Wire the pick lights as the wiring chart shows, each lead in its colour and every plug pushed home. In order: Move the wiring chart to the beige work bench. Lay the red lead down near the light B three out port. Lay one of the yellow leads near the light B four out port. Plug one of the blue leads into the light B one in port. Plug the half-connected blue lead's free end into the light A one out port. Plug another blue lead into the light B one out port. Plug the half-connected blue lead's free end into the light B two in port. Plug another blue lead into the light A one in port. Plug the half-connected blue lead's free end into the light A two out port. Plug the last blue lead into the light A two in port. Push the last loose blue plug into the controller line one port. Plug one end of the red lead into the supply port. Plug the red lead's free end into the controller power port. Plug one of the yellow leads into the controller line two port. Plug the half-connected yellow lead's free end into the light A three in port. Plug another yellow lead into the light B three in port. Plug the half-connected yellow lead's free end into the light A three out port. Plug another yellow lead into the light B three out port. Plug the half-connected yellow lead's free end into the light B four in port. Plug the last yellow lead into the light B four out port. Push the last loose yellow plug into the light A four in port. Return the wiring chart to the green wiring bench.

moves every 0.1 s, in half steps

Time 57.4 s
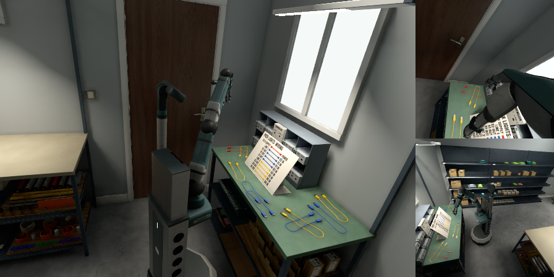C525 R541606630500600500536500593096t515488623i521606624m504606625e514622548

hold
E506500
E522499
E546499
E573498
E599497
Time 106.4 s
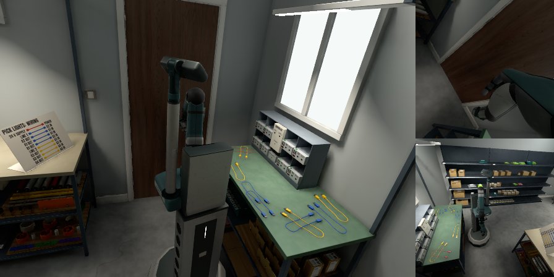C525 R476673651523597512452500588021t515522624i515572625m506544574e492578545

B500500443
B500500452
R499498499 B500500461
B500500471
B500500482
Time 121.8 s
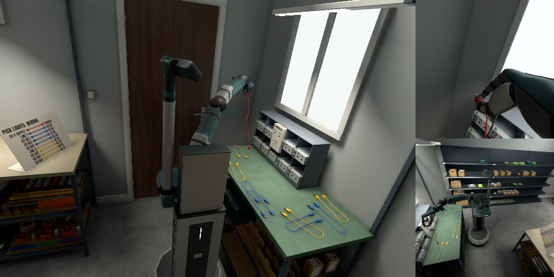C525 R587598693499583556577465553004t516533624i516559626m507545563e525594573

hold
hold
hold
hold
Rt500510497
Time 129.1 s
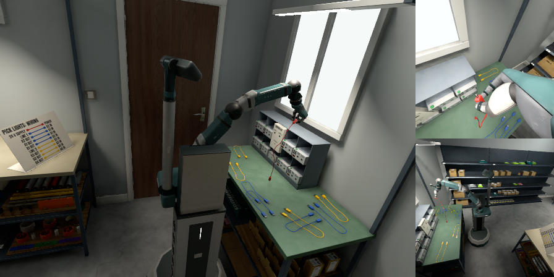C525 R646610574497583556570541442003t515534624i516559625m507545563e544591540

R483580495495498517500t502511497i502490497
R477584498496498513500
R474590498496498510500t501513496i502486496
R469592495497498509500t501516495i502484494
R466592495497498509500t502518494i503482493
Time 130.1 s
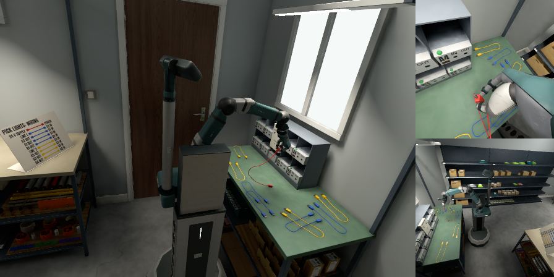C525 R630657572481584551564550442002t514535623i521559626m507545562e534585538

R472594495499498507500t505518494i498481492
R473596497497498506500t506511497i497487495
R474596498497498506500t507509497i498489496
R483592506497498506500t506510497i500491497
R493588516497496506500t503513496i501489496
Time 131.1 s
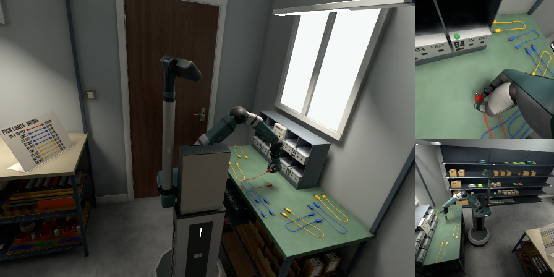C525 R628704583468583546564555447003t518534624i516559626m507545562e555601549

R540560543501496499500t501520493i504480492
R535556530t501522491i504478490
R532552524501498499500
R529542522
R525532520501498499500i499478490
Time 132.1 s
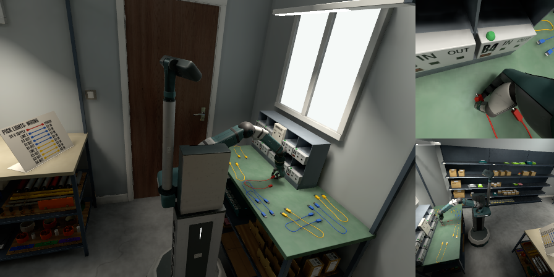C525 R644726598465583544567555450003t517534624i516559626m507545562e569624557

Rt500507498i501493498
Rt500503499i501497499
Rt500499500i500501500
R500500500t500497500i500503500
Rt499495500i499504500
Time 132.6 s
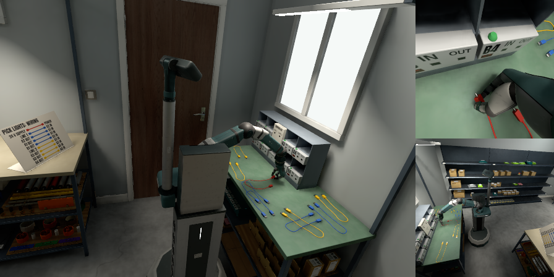C525 R645726598465583544567555450006t518532624i516562626m507545562e569625558

Rt498487499i499512499m500498504
Rt498491500i499510500m500499507
Ri500508500m500499505
Ri500506500m500500506
Ri500507500m500500502
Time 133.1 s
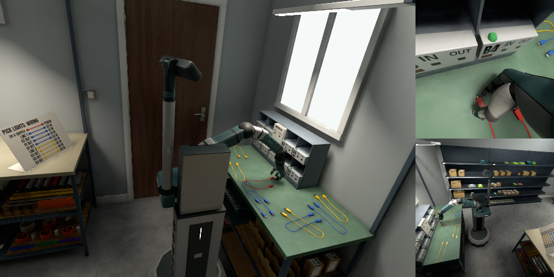C525 R645726598465583544567555450020t516521624i515569625m507543569e569624557

R501500499m500500505
R504486496500502500500i500507501
R505470491i499506501
R508456488500502500500i500501501
R508452488500502500500i500497500
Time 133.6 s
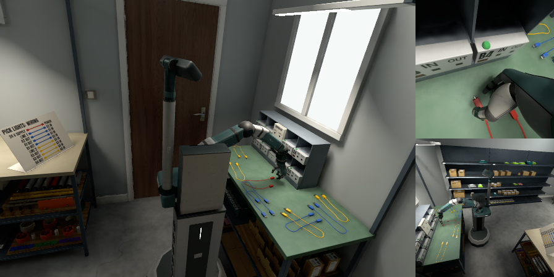C525 R646720597466583545567555449023t516521624i515576625m507543574e568622556

R508456488500502500500
R505462491500502500500i500497500m500500501
R504478496
R501492499
hold
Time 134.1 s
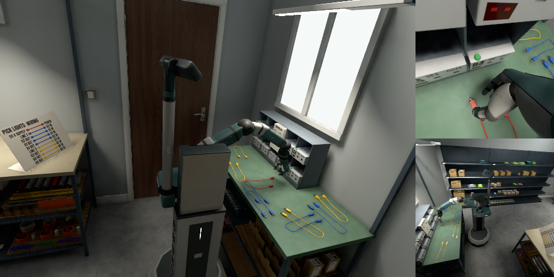C525 R647712595467583545566555448021t516521624i515572626m507543574e567619554

hold
R500476500
R499450501
R493442513500496497500
R485446527501488493500
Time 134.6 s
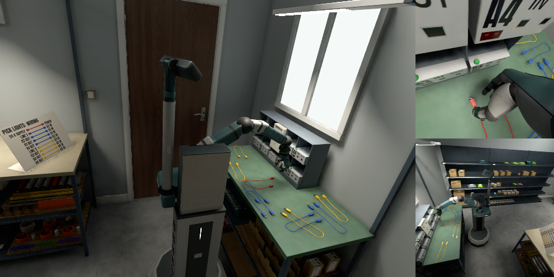C525 R647704596467583545567554449021t516521624i515572626m507543574e565615554

R471462552502478489500
R457478572504470484500
R445492591504460479500
R438500604505456474500
R434504608506454473500
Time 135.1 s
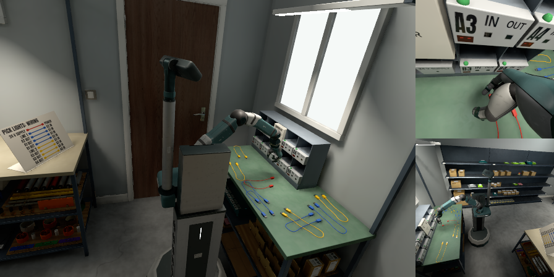C525 R637698613468586539585544472021t516521624i515572626m507543574e554606560

R431506608506454473500
R431508608506456473500
R431508608506456473500
R431508608506458473500
R431510608508460474500
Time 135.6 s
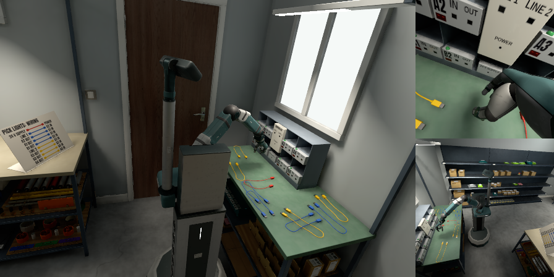C525 R618700645477592531597518517021t516521624i515572626m507543574e545603570

R438518598508464474500
R449528584506470479500
R468540560505480486500
R486550539504488490500
R498552523
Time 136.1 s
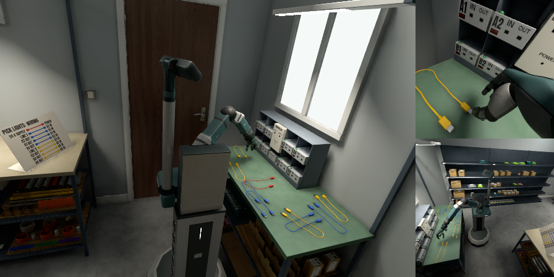C525 R607709664485594530591501541021t516521624i515572626m507543574e543609579

R505546510
R506532503
R503518500
R501508499
hold
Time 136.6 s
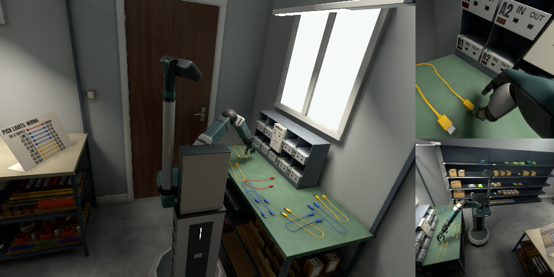C525 R608717665486594531591500542021t516521624i515572626m507543574e545614582

hold
hold
R497510506
R493524513500500503500
R491534519
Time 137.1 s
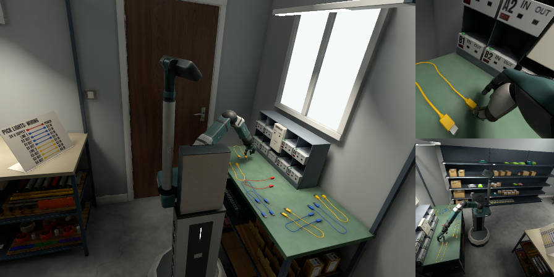C525 R607720667485594531591501542021t516521624i515572626m507543574e545616583

R491536519499498501500
R492530514499498501500
R495524509
R497518506
R497514503
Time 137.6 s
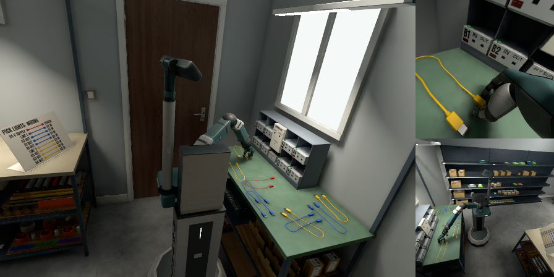C525 R606728670483594530590502543021t516521624i515572626m507543574e546622586

R497506503
hold
Rt500505500i500494500
hold
Ri500494500
R497504500t499504500i500493500
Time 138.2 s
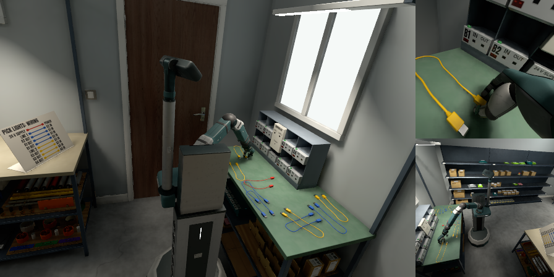C525 R606728670484594530590502543015t516525624i515568626m507543574e546622587

Rt499504500i500493500
Rt500504500i501492499
R499504499t500504500i501492499
Rt500504500i501493499
Rt500500499i500499500
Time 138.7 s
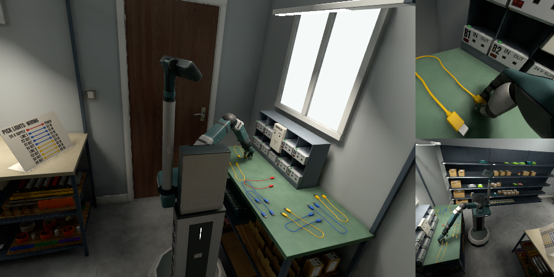C525 R606728670484594530590502543006t515530625i516560626m507543574e546622587

Rt501508498i501491497m500500498
Rt502517494i503483493m500500497
Rt502523492i504478490m500500497
Rm500500497
Rt501515495i502485494m500500497
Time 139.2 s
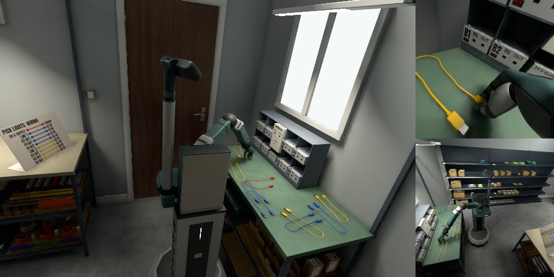C525 R606728670483594530590502543003t515532624i516557625m507543571e546622587

Rt502517494i503483493m500500497
Rt502520493i503481492m500500497
Rt503522492i504479491m500500497
R500498500m500500497
R501488501m500500497
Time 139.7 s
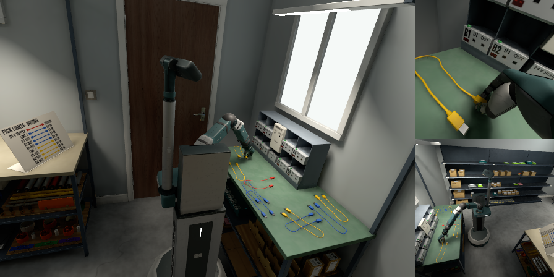C525 R605728670483594530590502543003t515532624i516557625m507544566e546622587

R500472506500498500500t502515495i502485494m500500497
R499444513t502509498i502491497
R498420517500498500500m500501498
R497402524499494499500
R494392530498490496500i501491497
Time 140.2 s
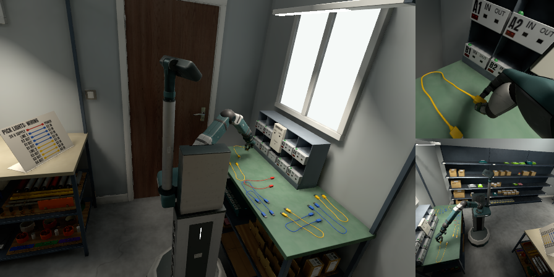C525 R605708674484594529589502546005t515531624i517558625m507545563e543615584

R493384531495484490500
R490378531495476485500
R488374530492468476500
R488372530489462471500
R487374529488458464500
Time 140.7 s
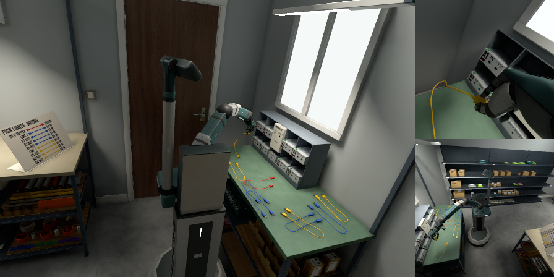C525 R603674682497598519572489569005t515532624i516558625m507545563e536606581

R488376527487456461500
R489376523489460462500
R489376520492464465500
R491376513496472469500
R493374507501480473500
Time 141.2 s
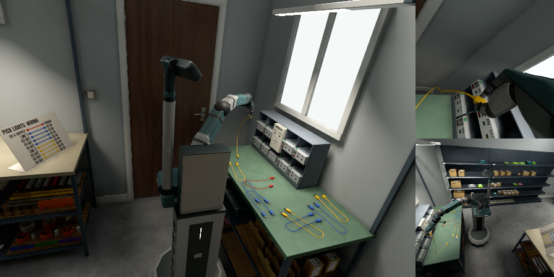C525 R602640687525596515539476589005t515532624i516558625m507545563e532602579

R496374502503486476500
R496376502506488479500
R494378500508490480500
R496388499508492480500
R497406497505492483500
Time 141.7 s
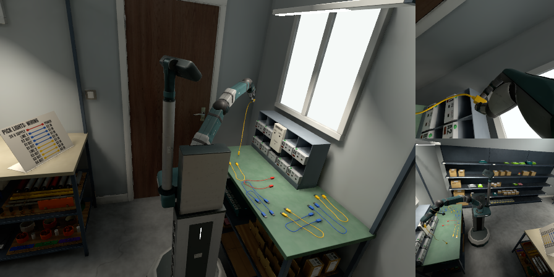C525 R601610687540589523525465590005t515532624i516558625m507545563e530599577

R497426497504494487500
R499452499503496491500
R499474499
R500490500501500499500
hold
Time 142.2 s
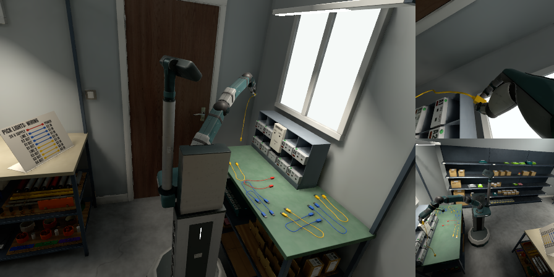C525 R601598687546585525520462590005t515532624i516558625m507545563e531601579

hold
hold
hold
hold
hold
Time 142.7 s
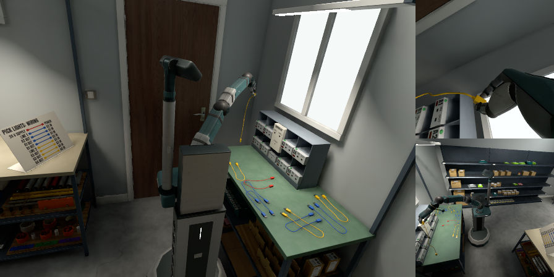C525 R601598687546585526520462590005t515532624i516558625m507545563e531601579

hold
hold
hold
hold
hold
